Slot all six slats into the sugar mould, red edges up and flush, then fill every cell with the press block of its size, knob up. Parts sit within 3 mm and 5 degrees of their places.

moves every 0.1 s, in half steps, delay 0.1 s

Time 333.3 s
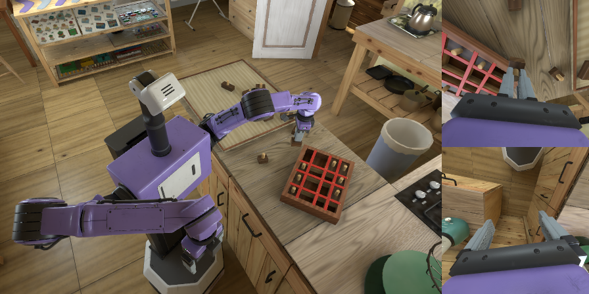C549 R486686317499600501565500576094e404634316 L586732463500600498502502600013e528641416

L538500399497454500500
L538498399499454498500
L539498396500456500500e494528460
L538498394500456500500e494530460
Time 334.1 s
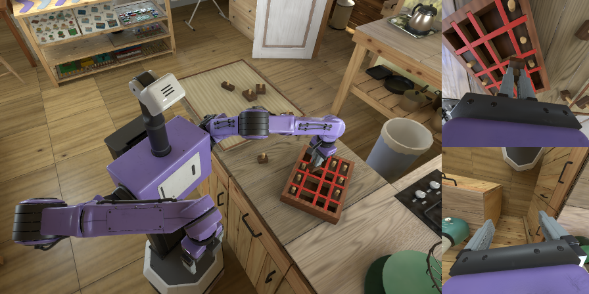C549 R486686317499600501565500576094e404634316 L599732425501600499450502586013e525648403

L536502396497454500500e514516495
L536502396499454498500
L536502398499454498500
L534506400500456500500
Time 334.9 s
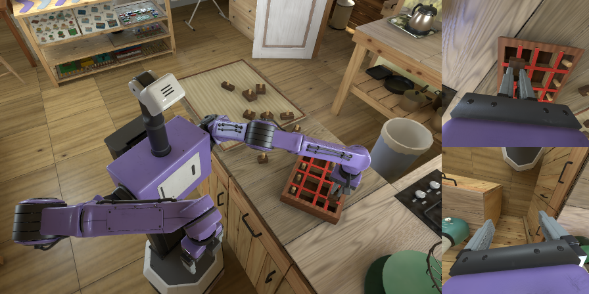C549 R486686317499600501565500576094e404634316 L611735389501600499413502549013e532658399

L502530496
hold
hold
hold
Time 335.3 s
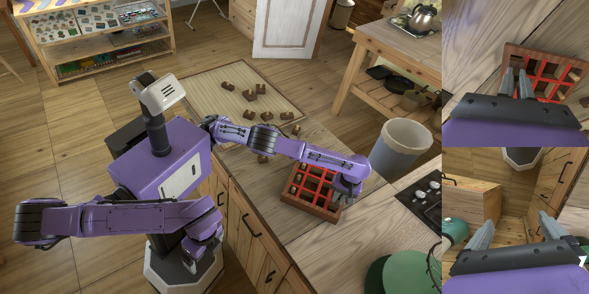C549 R486686317499600501565500576094e404634316 L613741386502600499411503545013e534662398

hold
hold
hold
hold
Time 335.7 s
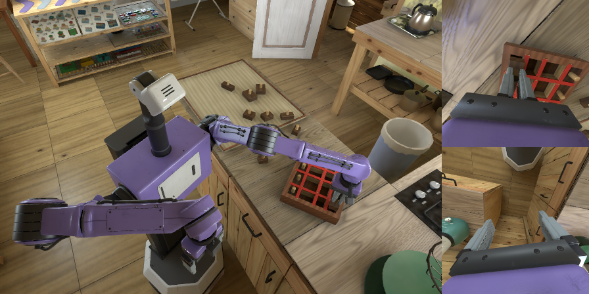C549 R486686317499600501565500576094e404634316 L613741386502600499411503545013e533662398

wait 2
L501502502
L500506503
L500510503
L500512503
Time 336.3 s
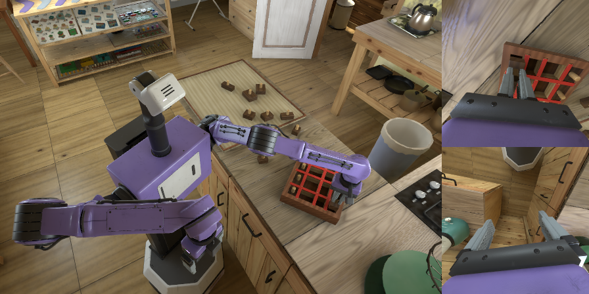C549 R486686317499600501565500576094e404634316 L613741386502600499411503545013e534662398

L500512500e503510493
L500514500
L500514500
L500512500
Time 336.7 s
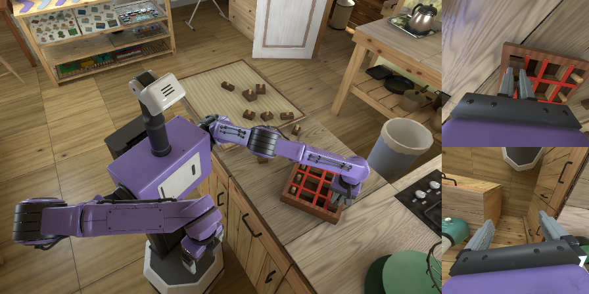C549 R486686317499600501565500576094e404634316 L613744387502600499411503545013e534663397

L500510500
L500508500
L500506500
hold
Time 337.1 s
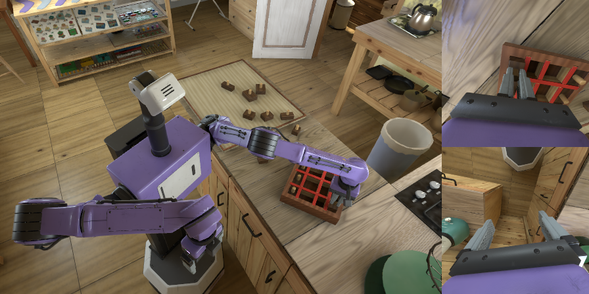C549 R486686317499600501565500576094e404634316 L613745387502600499411503545013e534664397

hold
hold
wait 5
L500504500
L501508502
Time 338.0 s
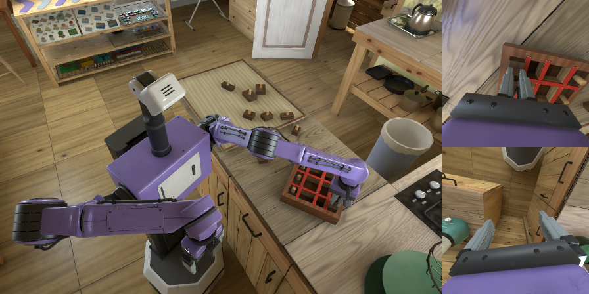C549 R486686317499600501565500576094e404634316 L613746387502600499411503545013e534664397

L501514502
L501516502
L501520502
L500520500
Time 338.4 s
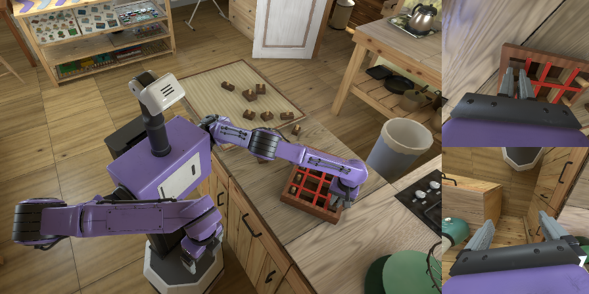C549 R486686317499600501565500576094e404634316 L613748387502600499411503545013e535665397

L500522500
L500522500
L500518500
L500512500
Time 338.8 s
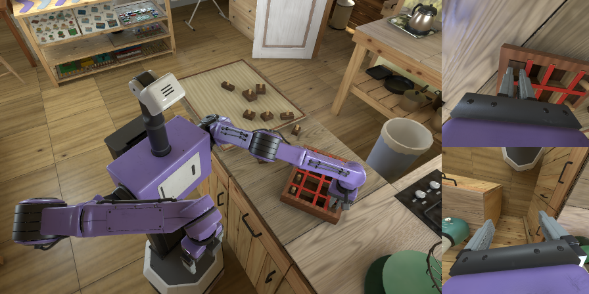C549 R486686317499600501565500576094e404634316 L613752387502600499411503545013e535667397

L500506500
hold
hold
hold
L500500500500500500520
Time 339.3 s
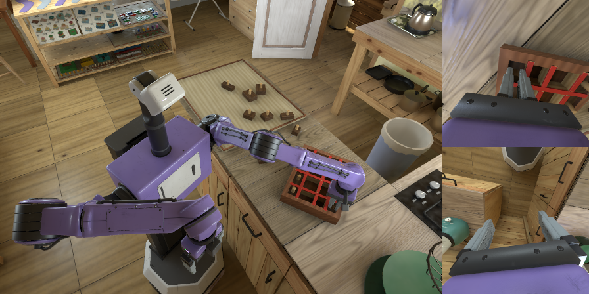C549 R486686317499600501565500576094e404634316 L613753387502600499411503545013e536667396

hold
hold
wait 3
L500474500
L499448506
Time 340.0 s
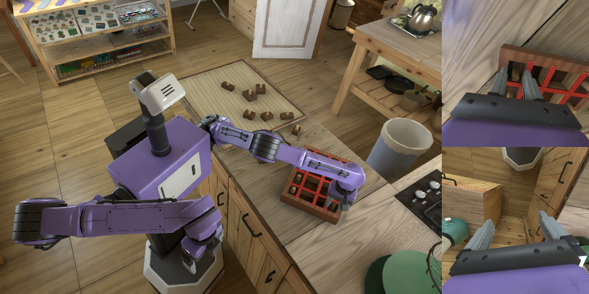C549 R486686317499600501565500576094e404634316 L613753387502600499411503545033e536667396

L496424530500504500500e483460510
L489422560500510500500e480452517
L483444593500518500500e482452520
L479474616500522500500e489456525
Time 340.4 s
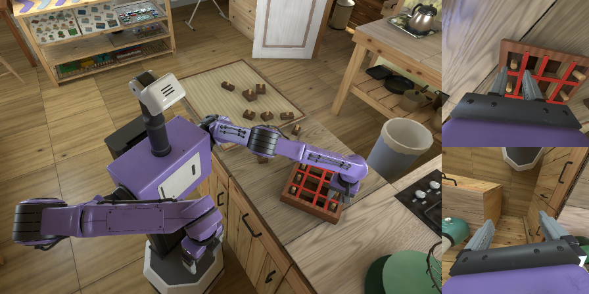C549 R486686317499600501565500576094e404634316 L612742391503600499412503547033e533661398

L480498630501524502500e498464528
L480506634501526502500e506470533
L480504634501526502500e509472537
L479500636500526500500e512474541
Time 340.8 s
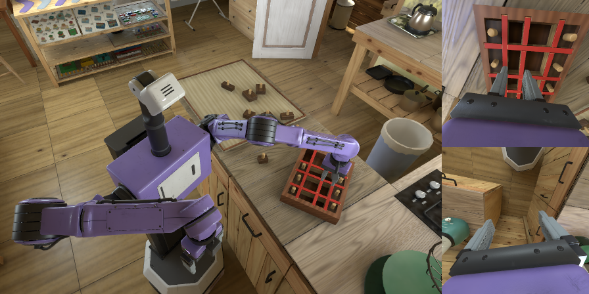C549 R486686317499600501565500576094e404634316 L609740412502600498419503559033e532654403

L479498636500526500500
L479496636500526500500
L478498634503526500500
L479498633503524500500
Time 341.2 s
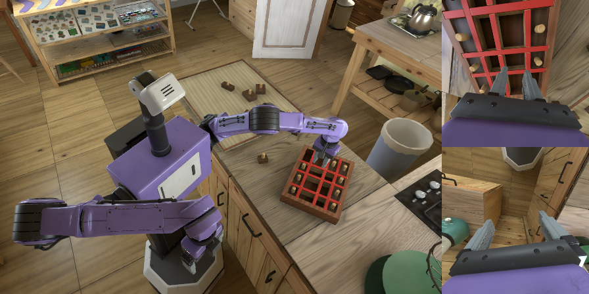C549 R486686317499600501565500576094e404634316 L605739435502600497429503571033e535650411

L476500632503524500500e523488557
L479500633500526500500e524490561
L476500632500526500500
L478498631500526500500
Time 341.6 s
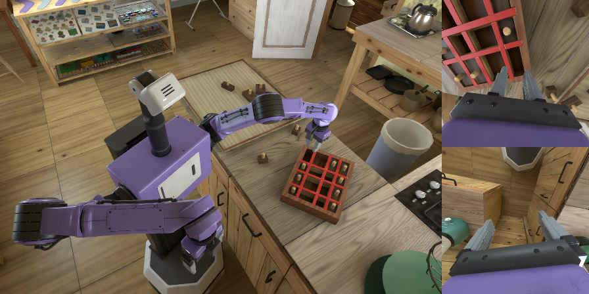C549 R486686317499600501565500576094e404634316 L601739459502600498441503581033e539647421

L478498634503524500500
L478498634502526499500
L478498634502526499500
L476496632500526500500e515508583
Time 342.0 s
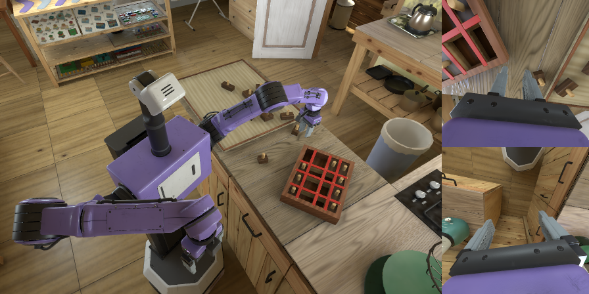C549 R486686317499600501565500576094e404634316 L598739482501600497454503589033e542646435

L475498633501524502500
L476500635503524500500
L476502635502524499500
L476502635502526499500
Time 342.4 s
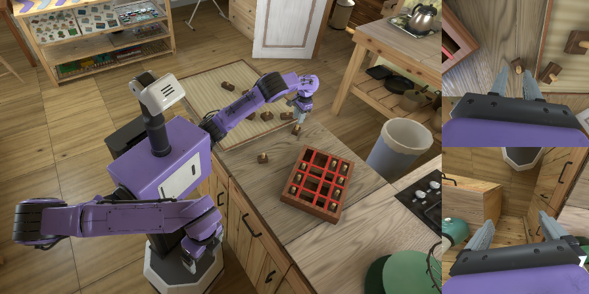C549 R486686317499600501565500576094e404634316 L593739505500600497468503595033e545647450

L475510633502526499500
L477522622502524499500
L485538586502516499500
L494548543e513534535
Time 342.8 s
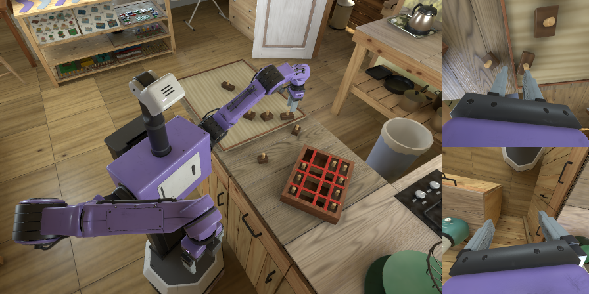C549 R486686318499600501565500576094e404634316 L589740529500600497483503598033e545652468

L499538513
hold
hold
hold
